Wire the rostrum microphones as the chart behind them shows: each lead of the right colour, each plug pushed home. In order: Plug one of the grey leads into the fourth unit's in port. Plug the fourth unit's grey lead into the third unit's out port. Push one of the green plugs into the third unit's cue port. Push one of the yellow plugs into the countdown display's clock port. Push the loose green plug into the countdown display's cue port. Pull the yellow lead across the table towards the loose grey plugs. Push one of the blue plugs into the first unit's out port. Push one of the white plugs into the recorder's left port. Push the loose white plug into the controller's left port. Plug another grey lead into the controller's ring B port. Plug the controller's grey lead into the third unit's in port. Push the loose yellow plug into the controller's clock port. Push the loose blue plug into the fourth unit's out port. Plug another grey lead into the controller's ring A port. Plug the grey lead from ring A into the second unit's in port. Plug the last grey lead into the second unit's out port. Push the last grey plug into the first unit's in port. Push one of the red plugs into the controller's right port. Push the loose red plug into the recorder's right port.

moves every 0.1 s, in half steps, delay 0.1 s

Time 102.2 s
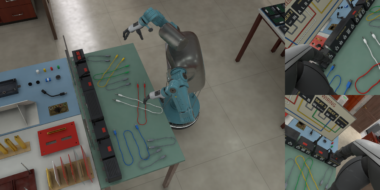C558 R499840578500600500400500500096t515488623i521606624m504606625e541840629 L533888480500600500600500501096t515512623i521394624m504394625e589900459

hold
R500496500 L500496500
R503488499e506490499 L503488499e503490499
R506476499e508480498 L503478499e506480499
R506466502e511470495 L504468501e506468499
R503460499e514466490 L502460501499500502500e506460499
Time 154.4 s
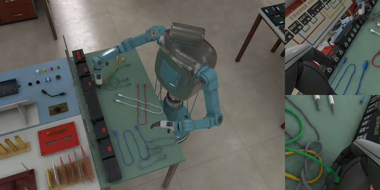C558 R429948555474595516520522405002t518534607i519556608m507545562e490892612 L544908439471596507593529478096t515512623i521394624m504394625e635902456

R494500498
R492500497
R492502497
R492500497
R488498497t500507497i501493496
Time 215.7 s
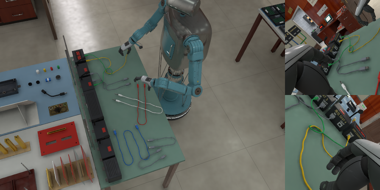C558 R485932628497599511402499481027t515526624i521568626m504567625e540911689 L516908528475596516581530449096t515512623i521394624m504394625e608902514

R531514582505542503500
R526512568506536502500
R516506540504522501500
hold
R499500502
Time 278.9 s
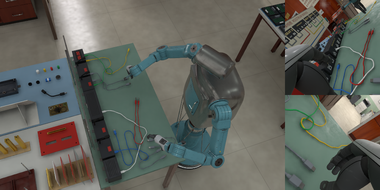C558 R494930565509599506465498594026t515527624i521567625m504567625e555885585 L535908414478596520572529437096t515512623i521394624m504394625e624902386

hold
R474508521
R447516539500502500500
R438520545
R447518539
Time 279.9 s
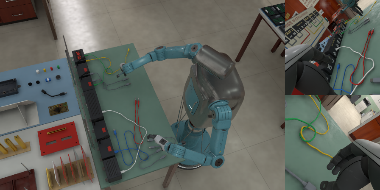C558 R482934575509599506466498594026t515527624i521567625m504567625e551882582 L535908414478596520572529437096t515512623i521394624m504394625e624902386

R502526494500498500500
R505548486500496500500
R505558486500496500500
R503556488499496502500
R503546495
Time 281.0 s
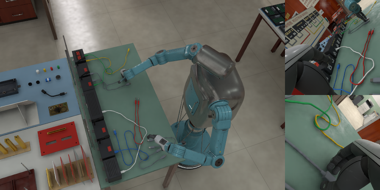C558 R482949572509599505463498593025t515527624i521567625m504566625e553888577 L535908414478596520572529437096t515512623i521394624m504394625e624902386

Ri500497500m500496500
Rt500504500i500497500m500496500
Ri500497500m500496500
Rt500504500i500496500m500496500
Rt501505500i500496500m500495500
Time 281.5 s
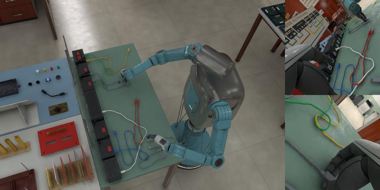C558 R482949572509599505463499593017t515529624i521562625m504560625e553888577 L535908414478596520572529437096t515512623i521394624m504394625e624902386

Ri500496500m500495500
Rt501501500i500496500m500501500
R502504501i500496500
Rt501506499i500499500m500497499
Rt501513497i500495498m500494499
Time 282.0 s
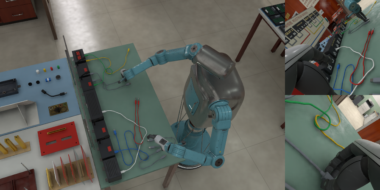C558 R482949572509600505463498593014t515529625i521558626m504559625e553888577 L535908414478596520572529437096t515512623i521394624m504394625e624902386

Rt502520494i500491496m500492497
R502502501501498498500t502523492i500488495m500492497
R498480503501486498500t503527490i499486494m501491496
R492454504500472500500i499486494e505480542
R482442505500458500500t503526490m501490495
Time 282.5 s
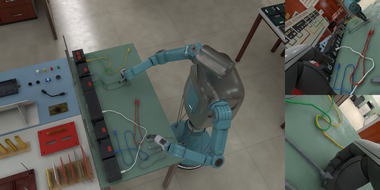C558 R482946572509599506457498590010t515532624i521557625m504557626e553886581 L535908414478596520572529437096t515512623i521394624m504394625e624902386

R472450505500450500500
R461464507500446500500
R454476510499444497500
R451486512499444497500
R451492512500446500500
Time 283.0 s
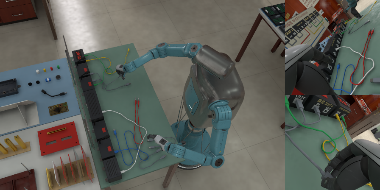C558 R473936574506599510420499560010t515532624i522558625m504557626e554879590 L535908414478596520572529437096t515512623i521394624m504394625e624902386

R453496512499446502500
R457498510499444502500
R469498506500444500500
R486498503500446500500e505480521
R501498498499446502500
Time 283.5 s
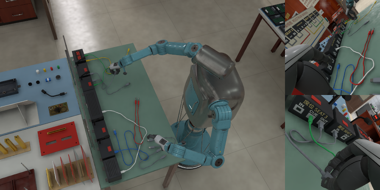C558 R462935576501599512401500513010t515532624i522558625m504557626e554875593 L535908414478596520572529437096t515512623i521394624m504394625e624902386

R512498496499444502500
R523500491500444500500
R530498489500444500500
R539498485500444500500
R546498485501446498500
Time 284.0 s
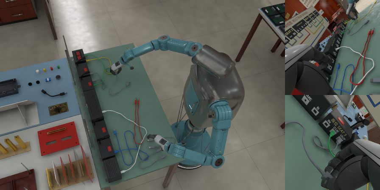C558 R467935574494599511407499463010t515532624i522558625m504557626e559872601 L535908414478596520572529437096t515512623i521394624m504394625e624902386

R552498484501446498500
R557498483500444500500
R564498481500444500500
R568498478501444498500
R572500476501444498500
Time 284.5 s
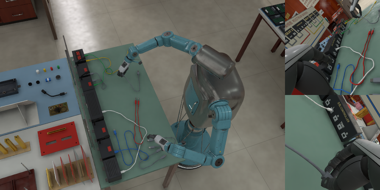C558 R482934569489599508437499422010t515532624i522558625m504557626e567869608 L535908414478596520572530437096t515512623i521394624m504394625e624902386

R575500476499444497500
R579500476499444497500
R576498477501448498500
R552500484500466500500
hold
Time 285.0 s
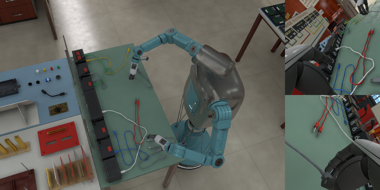C558 R501934563486599503480500402010t515532624i522558625m504557626e573867613 L535908414478596520572530437096t515512623i521394624m504394625e624902386

R506502499499496497500
hold
R500498500
Rm500489494 B500499501
B502495507
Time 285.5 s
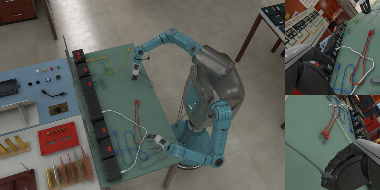C558 R502934563486599502483500401010t515532624i522558625m504557626e573867613 L535908414478596520572529437096t515512623i521394624m504394625e624902386

B505486519
B508476533
B511466546
B514459557
B517454565
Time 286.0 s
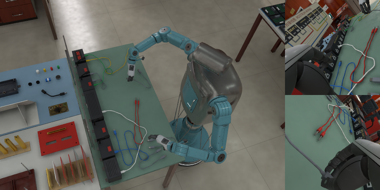C558 R489934559486599501495500400010t516532624i522558625m504557625e549867617 L539908415476596517579530446096t515512623i521394624m504394625e631902400

B519451569
B519450570
B518451568
B516455563
B514461555
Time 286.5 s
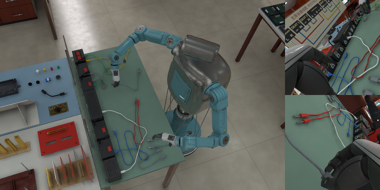C558 R461934544487599497521500402010t516532624i522558625m504557625e503867616 L547908419472596510590530468096t515512623i521394624m504394625e640902428

R501500498 B512469545
B508478532
B504488517
hold
hold
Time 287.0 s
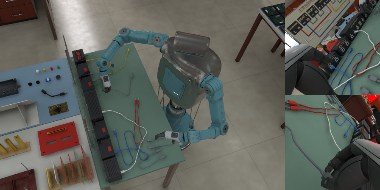C558 R448934534487599495534500406010t516532624i522558625m504556625e485868612 L550908421471596506593529480096t515512623i521394624m504394625e641902439

hold
Rt501525490i498485494
hold
hold
hold
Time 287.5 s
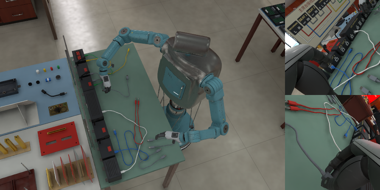C558 R449934534487599495534500406010t515532624i520558625m503556625e486868612 L550908420471596506593529480096t515512623i521394624m504394625e641902439

hold
hold
R475524490500496500500
R455546481498492499500
R454546478498492499500
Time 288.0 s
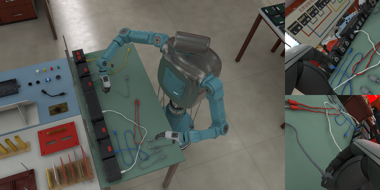C558 R446937533487599495535500407010t515532624i520558625m503556625e484872606 L550908420471596506593529480096t515512623i521394624m504394625e641902439

R464532485
R480516494502498501500
Rt500525490
hold
R500500500
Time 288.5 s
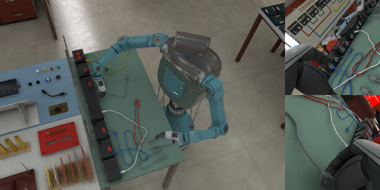C558 R439943530488599494538499408010t515532624i520558625m503556625e483875599 L550908420471596506593529480096t515512623i521394624m504394625e641902439

hold
hold
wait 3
R496502502499496494500
R493502500500492490500
R492500497498494492500t499525490
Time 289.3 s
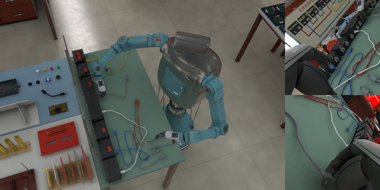C558 R439943530490599494540498408010t515532624i520558625m503556625e482876596 L550908420471596506593529480096t515512623i521394624m504394625e641902439

R492500497501498496500
R494498498
R495500497
R495500497
R492500497
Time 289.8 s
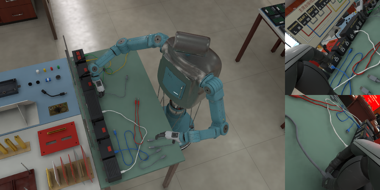C558 R437943529494600494542497409010t514532624i520558625m503557625e481876593 L550908420471596506593529480096t515512623i521394624m504394625e641902439

R492500497
R492500497
hold
hold
hold
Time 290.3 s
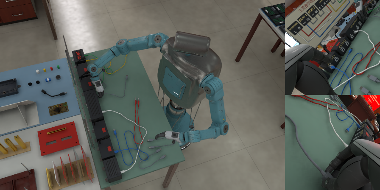C558 R436943529494600494542497409010t514532624i520558625m503557625e481876591 L550908420471596506593529480096t515512623i521394624m504394625e641902439

R489498498i500484493m501488494
R483498496
R482500495
R479500495t500526490i501484493m502488494
R476500496
R478500497
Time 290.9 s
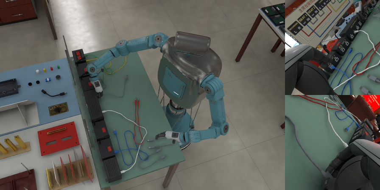C558 R434943528495600494542497409010t515532624i521558625m504557625e480876586 L550908420471596506593530480096t515512623i521394624m504394625e641902439

hold
Rt501527489i498484493m500490496
hold
R484500499
hold
